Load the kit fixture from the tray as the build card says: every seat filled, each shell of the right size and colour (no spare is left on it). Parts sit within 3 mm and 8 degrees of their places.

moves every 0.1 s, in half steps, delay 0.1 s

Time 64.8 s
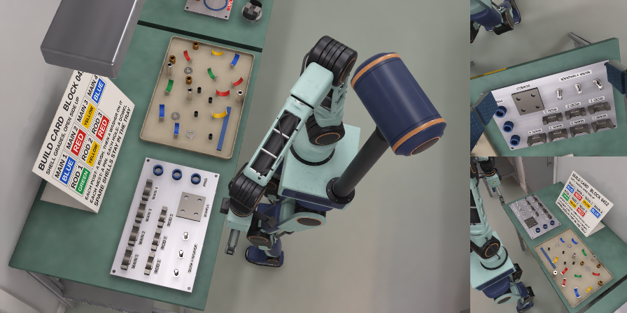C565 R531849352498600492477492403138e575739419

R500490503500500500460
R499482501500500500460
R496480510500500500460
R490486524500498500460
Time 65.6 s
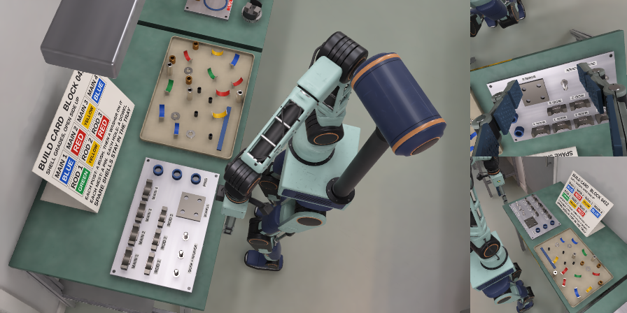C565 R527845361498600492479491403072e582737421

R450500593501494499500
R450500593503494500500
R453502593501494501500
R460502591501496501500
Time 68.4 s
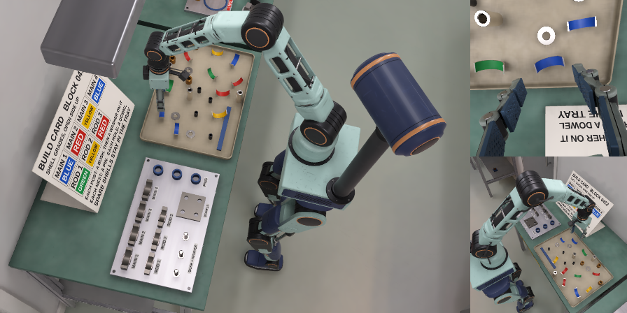C565 R472886475501600492502492400067e539762459

R501540499
R501526501
R499512501
hold
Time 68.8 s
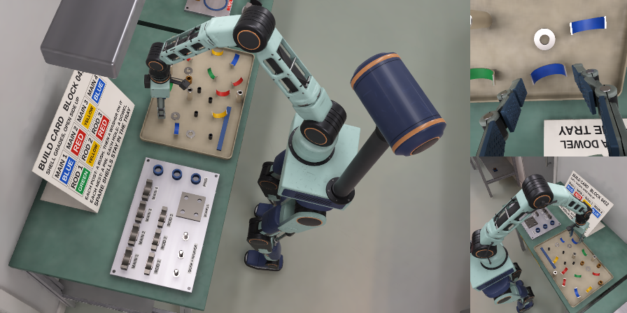C565 R472896475501600492502492400067e535766460

hold
hold
hold
R500512500500502500500
R499524501
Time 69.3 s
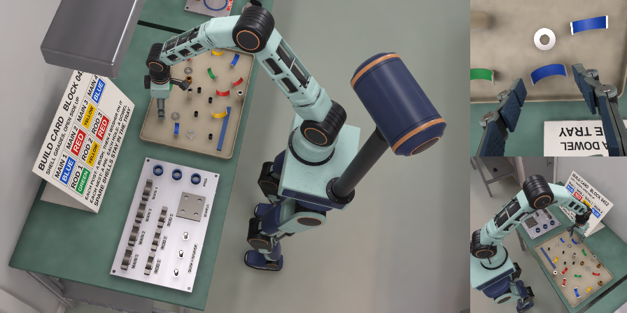C565 R472897475500600492502492400067e535766460

R499526501
R499520501
R497514500
R497510500
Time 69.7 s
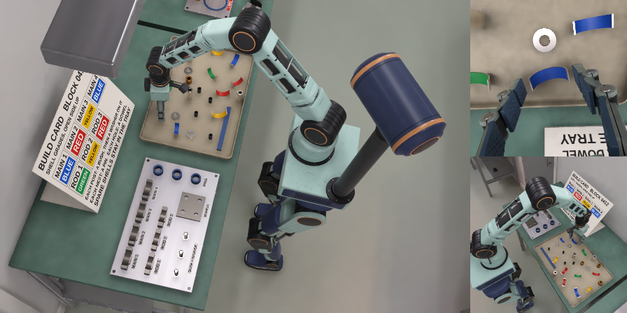C565 R472902475500600492501492400067e532769461

hold
hold
hold
R500500500500502500460
R500500500500502500460
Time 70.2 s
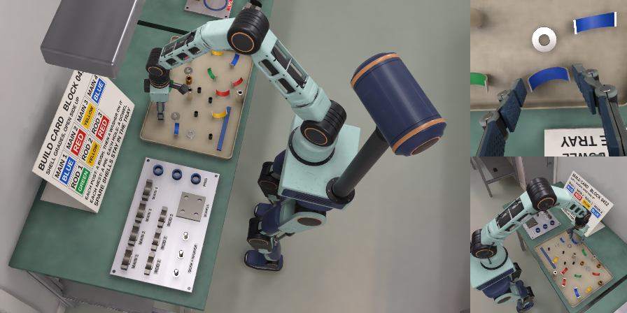C565 R471903475500600492501492400067e532770461

R500500500500500500460
R500500500500500500460
R500500500500500500490
R500500500500500500490
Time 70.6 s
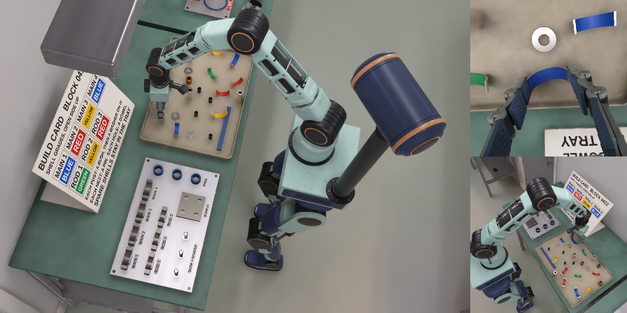C565 R471903475500600492500492400053e532770461

R500496500500500500490
R499486499
R499474499
R500460500
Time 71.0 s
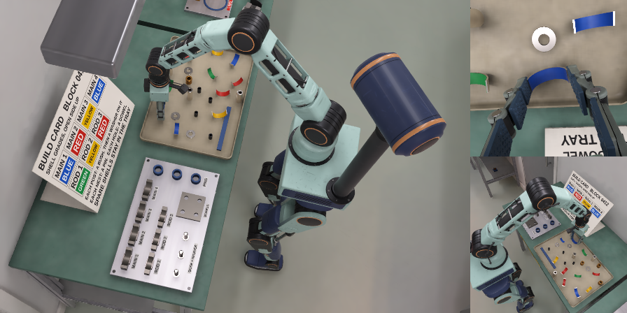C565 R471902475500600492500492400053e532769461

R501460501
R501468501
R500480500
hold
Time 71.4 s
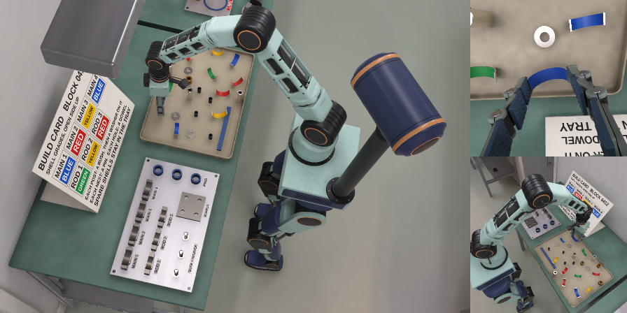C565 R472894475500600492500492400053e535765460

hold
hold
hold
R500488500
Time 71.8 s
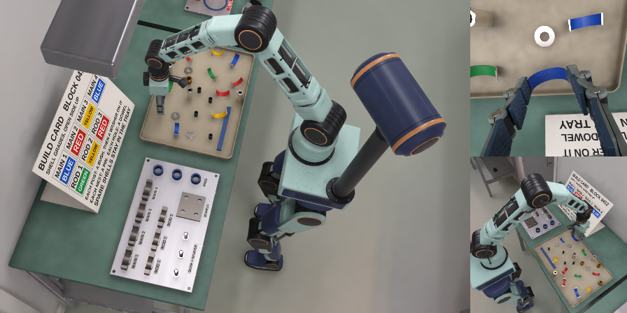C565 R471893475500600492500492400053e536765459

R500478497
R499476484
R496484467499502501500
R494490442
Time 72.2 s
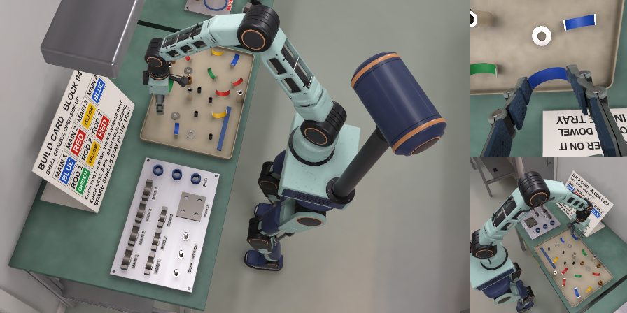C565 R471889473500600492500492400053e537763458

R491494419500504503500
R489498402503504503500
R486500391500504503500
R488500387500506503500
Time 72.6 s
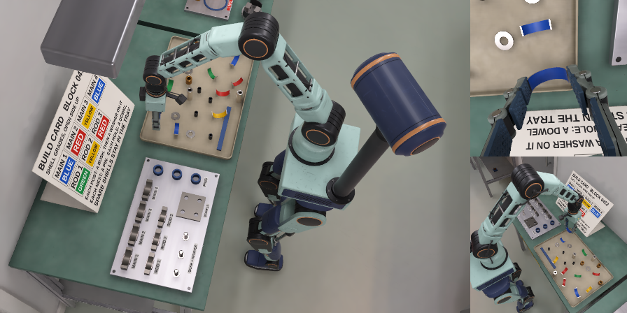C565 R469888455498600493497493400053e537760450

R486502385499506504500
R488502389499504504500
R486502391500504503500
R483502391500506503500
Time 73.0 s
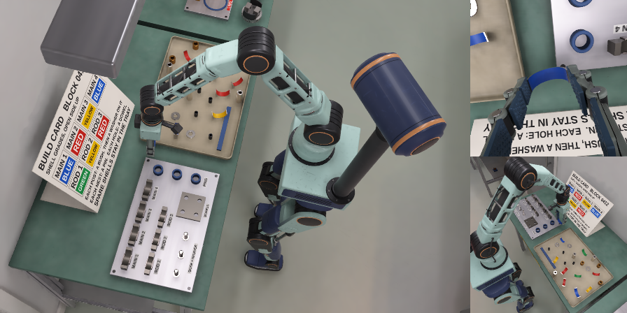C565 R466888430495600493494492401053e535759438

R483502391499506504500
R483502388499504504500
R483502391500504506500
R485502389499506504500
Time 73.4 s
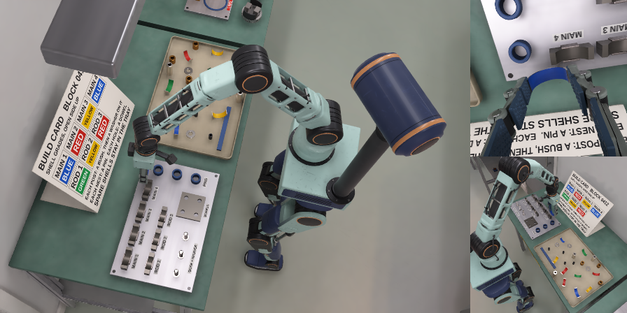C565 R462889406492599493490492401053e532760425

R485500389499506504500
R483498391500504503500
R482498389500504503500
R485498392499506504500
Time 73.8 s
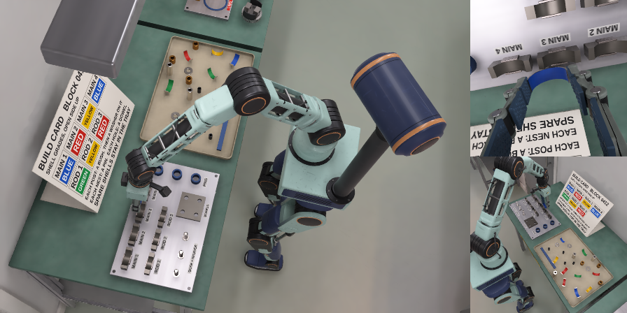C565 R458889382490599494486492401053e530764412

R488498392500506506500e495528446
R486496394500504506500
R482498392499504504500
R485498401499504504500
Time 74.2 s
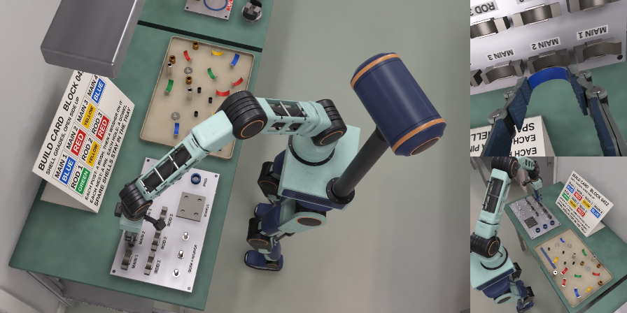C565 R455888359486599494482492402053e528771400

R491500416
R495504443499502504500
R496508467
R497514486
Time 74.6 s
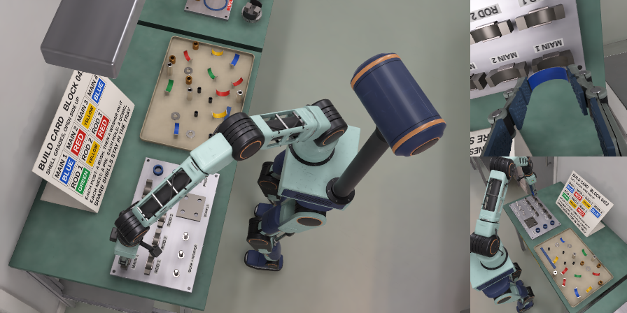C565 R453889343484599494480491402053e527779389

R500518497
R500514500500500500500
R500508500
hold
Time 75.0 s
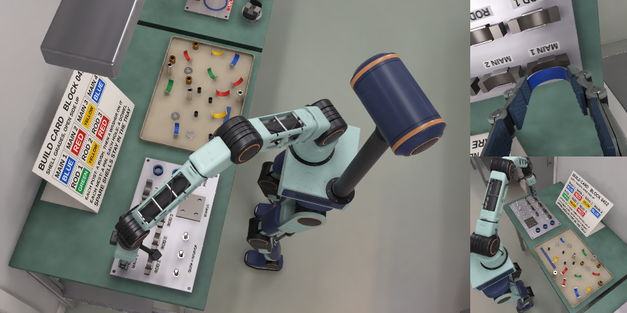C565 R453892342484599494480491402053e527781388

hold
hold
R497510500
R496520499
R499518499
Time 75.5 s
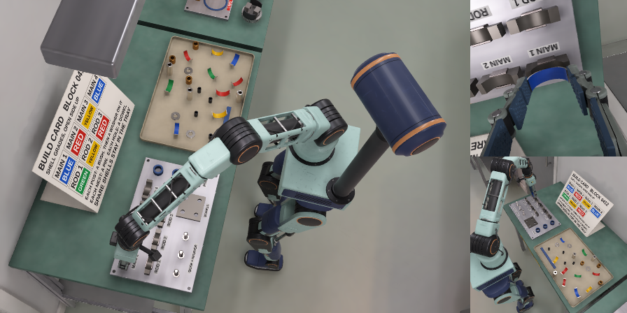C565 R453893342484599494480491402053e526782388

R501510499
hold
R503504500
R504502499
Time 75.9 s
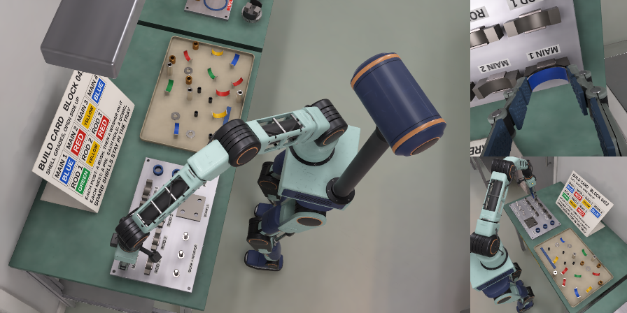C565 R453896342484599494480491402053e526784387

R504500499500502497500
R500500500499502490500
R493502501496500484500
R491504503495500483500
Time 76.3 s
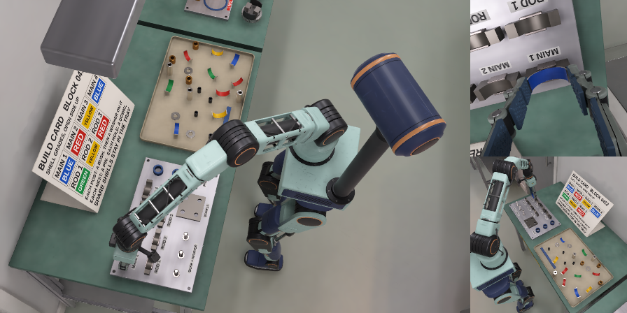C565 R453896342489599494479491403053e525785387

R491504503497500486500
R493502501499500493500
hold
R496500501
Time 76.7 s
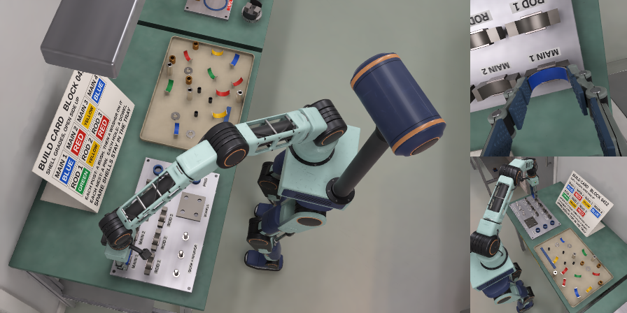C565 R452896342498600492478491403053e519792389

hold
hold
R496500501501500501514
R496500501501500501513
hold
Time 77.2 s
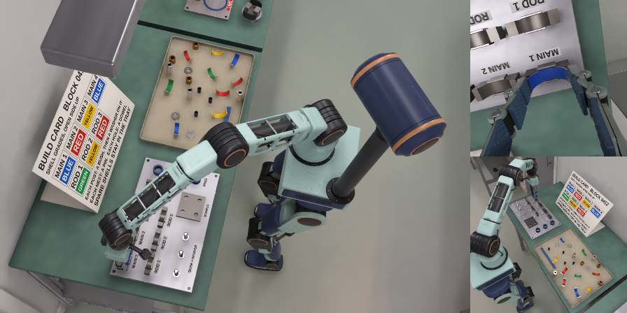C565 R451896342498600492478492403055e519792389

hold
hold
hold
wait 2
R500488500500500500504
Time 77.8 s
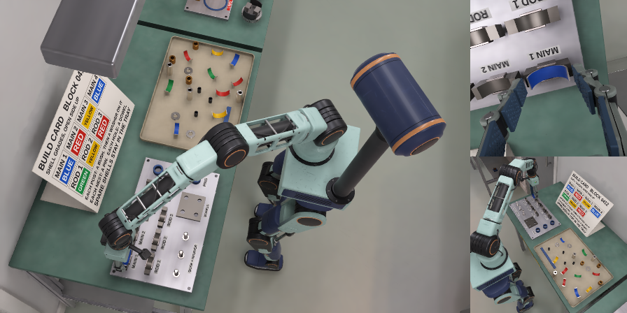C565 R451896342497600492478492403066e519792389

R503476503
R505466511500502500500
R511466523500506500497
R519476543499512499500
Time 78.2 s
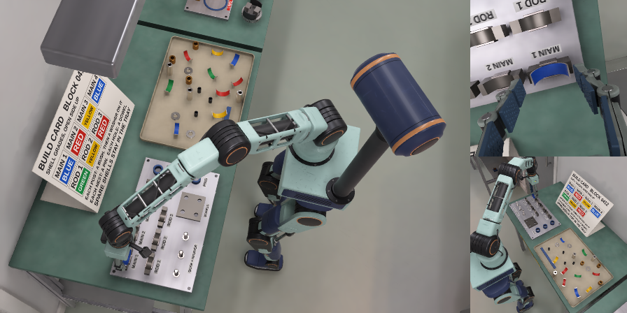C565 R452892343497600492478492403070e521789390

R529488564499516499500
R537498581500520500500
R542502593500524500500
R544500597500524500500
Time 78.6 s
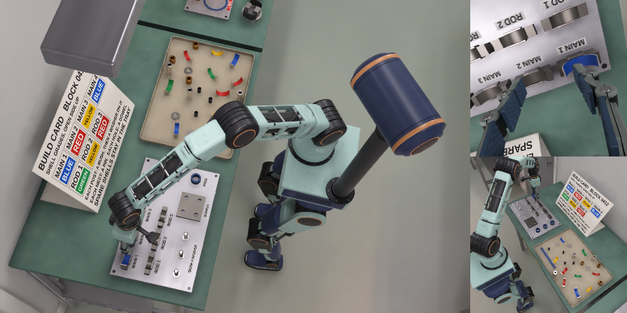C565 R458889356496600492467491406067e525776398

R544498600501524499500
R545498598500524497500
R547498600500524497500
R548498598501524499500
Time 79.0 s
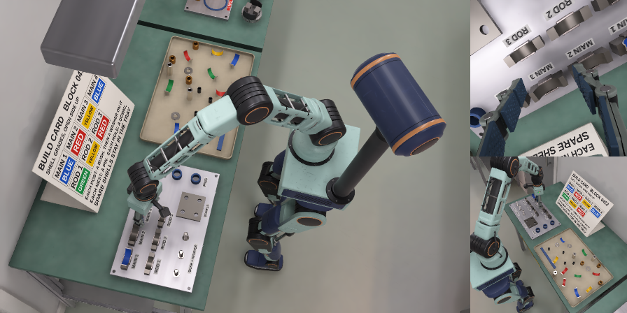C565 R467889377494600492450490414067e532764408

R549498600501524499500
R549500603500526497500
R545502604500526497500
R547502600501524499500
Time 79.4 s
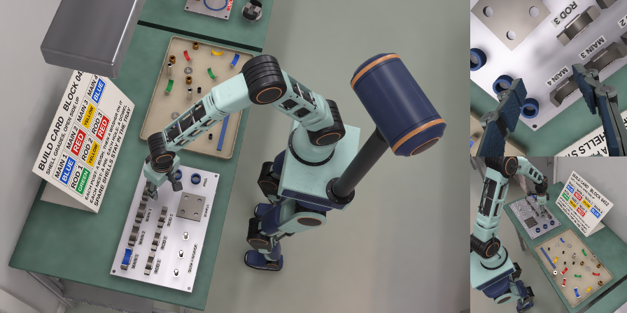C565 R478889399493600493435490425067e539755417

R549502600501524499500
R548502604501524499500
R542502604501524499500
R544500603501524499500
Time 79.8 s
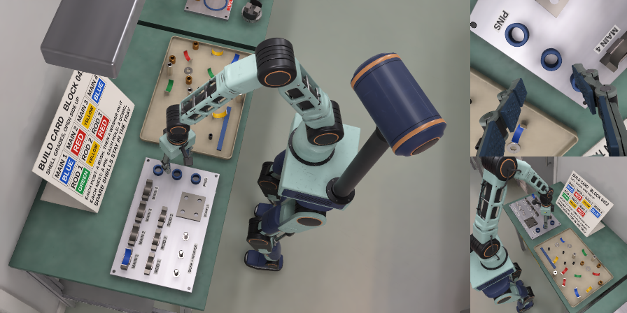C565 R488889421492600494422490438067e545750425

R547498600501524499500
R545498601501524499500
R544500600501524499500
R542504598500526500500
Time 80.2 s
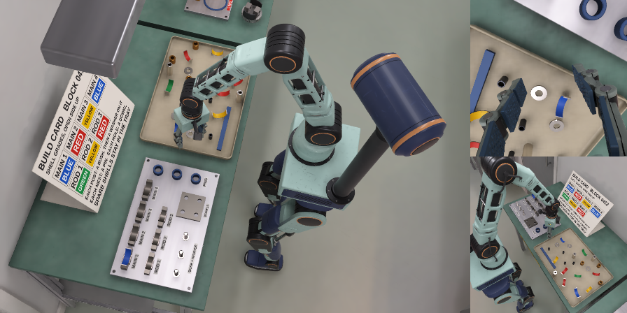C565 R497889443492600496412491453067e551747433

R544508600500526500500
R546508603501524499500
R547502600501524499500e511500545
R547498597501524499500e515500544
